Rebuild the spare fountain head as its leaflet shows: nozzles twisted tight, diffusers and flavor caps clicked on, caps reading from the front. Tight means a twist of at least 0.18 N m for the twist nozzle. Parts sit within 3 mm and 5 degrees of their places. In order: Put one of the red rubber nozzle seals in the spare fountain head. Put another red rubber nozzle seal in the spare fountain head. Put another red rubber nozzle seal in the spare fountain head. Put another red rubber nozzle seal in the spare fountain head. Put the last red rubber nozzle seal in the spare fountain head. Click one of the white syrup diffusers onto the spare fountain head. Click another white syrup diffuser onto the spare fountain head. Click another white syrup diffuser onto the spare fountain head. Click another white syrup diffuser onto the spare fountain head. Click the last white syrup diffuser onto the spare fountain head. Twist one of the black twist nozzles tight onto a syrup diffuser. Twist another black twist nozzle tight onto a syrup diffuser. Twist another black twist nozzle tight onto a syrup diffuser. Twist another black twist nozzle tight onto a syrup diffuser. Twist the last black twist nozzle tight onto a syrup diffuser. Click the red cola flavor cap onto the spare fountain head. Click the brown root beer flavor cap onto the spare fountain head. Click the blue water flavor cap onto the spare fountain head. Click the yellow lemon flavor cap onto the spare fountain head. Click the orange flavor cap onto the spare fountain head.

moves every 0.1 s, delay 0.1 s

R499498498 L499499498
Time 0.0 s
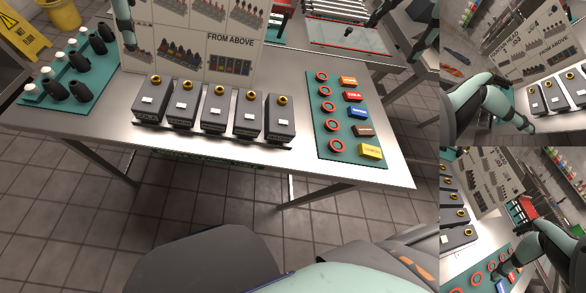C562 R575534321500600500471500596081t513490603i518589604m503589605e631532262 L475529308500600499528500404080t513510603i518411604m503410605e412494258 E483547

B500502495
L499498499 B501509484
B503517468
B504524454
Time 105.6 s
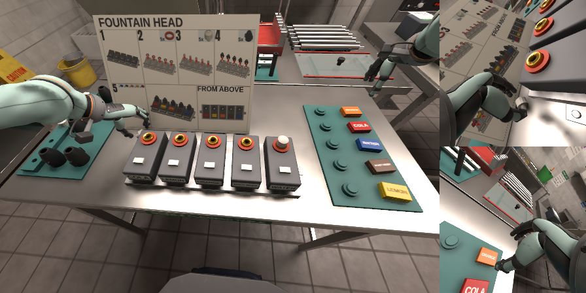C554 R605571354500600500534500594059t513503605i518575605m504575605e620530260 L438592332501600508429506430038t513486604i517435605m503435606e376528258 E505537

L500507499
L500504499
hold
hold
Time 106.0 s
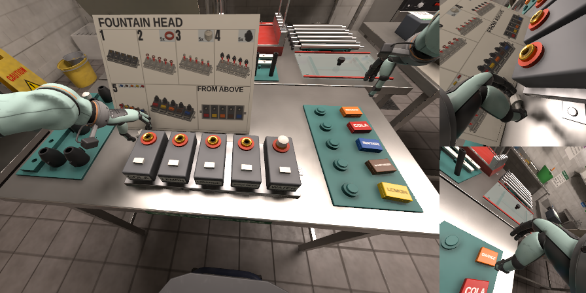C554 R605571354500600500534500594059t513503605i518575605m504575605e620530260 L438595332501600508429506430038t513486604i517435605m503435605e376529259 E505537

hold
L500499499500504500500t500495500i500505500m500506500
L500499500500507500500
L500498500500507500500t500495500i500505500
L500498499500505500500t500496500i500505500m500506500
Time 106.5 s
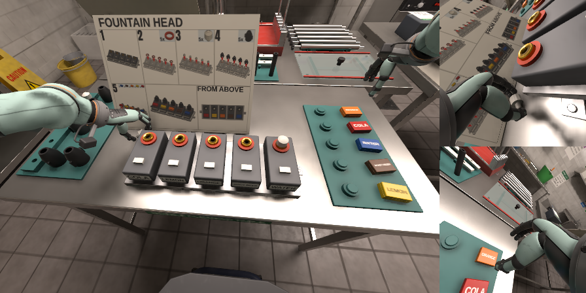C554 R605571354500600500534500594059t513503605i518575605m504575605e620530260 L438595332501600508424506435031t513483604i517439605m503439606e376530260 E505537

Lt500501500i500505500m500501500
Li500505500
Lt500498500i500501500m501502499
L500498498t500491499i500502499m501504499
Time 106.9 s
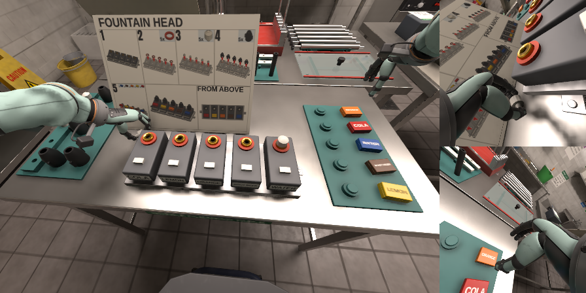C554 R605571354500600500534500594059t513503605i518575605m504575605e620530260 L438595332502600508422506437029t513484604i517443606m503441606e376530260 E505537

L498492496
L495487494500499500500i500503499
L492488490500493500500t501492498i500504499
L491493488500486500500m500504498
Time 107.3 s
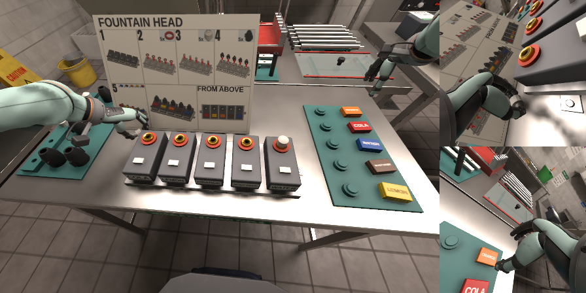C554 R605571354500600500534500594059t513503605i518575605m504575605e620530260 L437592331501600508424506436027t513482605i517443605m504441606e375528256 E505537

L492497489500479500500t501492498m500505498
L494498490500475500500t500491498i500505499
L495499492500474500500t500490498i500506499
L495499493500474499500
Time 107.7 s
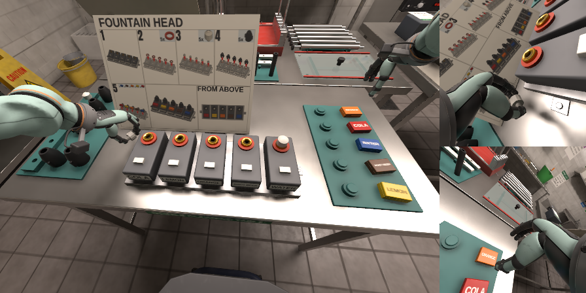C554 R605571354500600500534500594059t513503605i518575605m504575605e620530260 L433591326498600508448506415026t514481604i518443605m503441605e373526251 E505537

L495498492500473499500m500505499
L495498492500473500500
L495498493500473500500
L495498493500473500500
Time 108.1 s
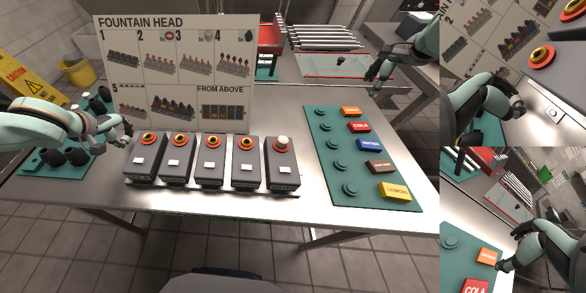C554 R605571354500600500534500594059t513503605i518575605m504575605e620530260 L430591323496600507487507401026t514481604i518444605m503441606e374527252 E505537

L495499492500473500500
L495499492500474500500e508500518
L495499492499474500500
L495499492499473501500
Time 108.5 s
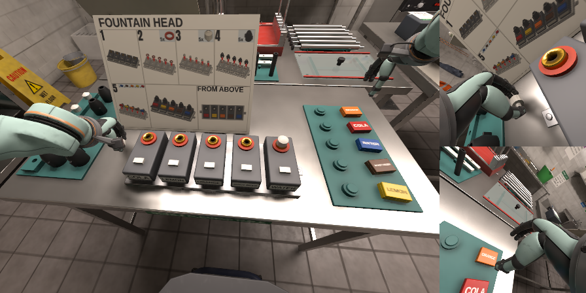C554 R605572354500600500534500594059t513503605i518575605m504575605e620530260 L428591321494600506526507404026t514481604i518444605m503441606e376527258 E505537

L495502492499473501500
L495503492499475500500
L496505494499484500500
L498507496
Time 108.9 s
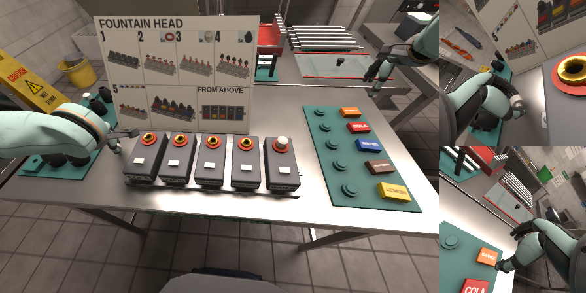C554 R605572354500600500534500594059t513503605i518575605m504575605e620530260 L426593318492600503560507420026t514481604i518444605m503441606e379528265 E505537

L499507497
L499504498
L500501499500499501500
hold
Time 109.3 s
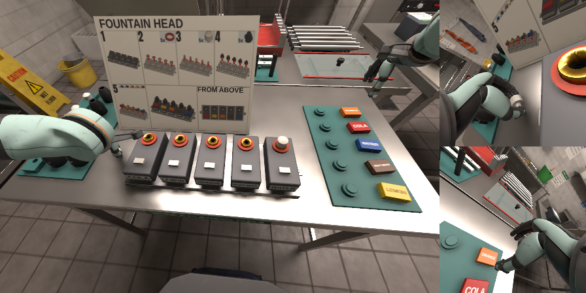C554 R605572354500600500534500594059t513503605i518575605m504575605e620530260 L425595317492600502562507422026t514481604i518444605m503441606e380529266 E505537

L500499499500500500500
hold
hold
Lt500495499i500502499m500503499
